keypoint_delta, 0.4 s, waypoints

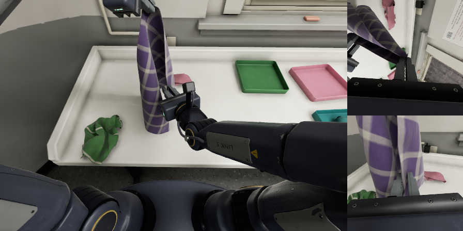R -20 407 377, -41 26 88, 91 0 42, 10. L -56 167 412, 31 71 63, 7 -68 73, 2. Base. Head 0 56. Camera 681, 0 83 56, 100 0 0

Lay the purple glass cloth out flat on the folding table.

R501540496495500497494500498 L500500500499503497500497504 B500500500 E500500
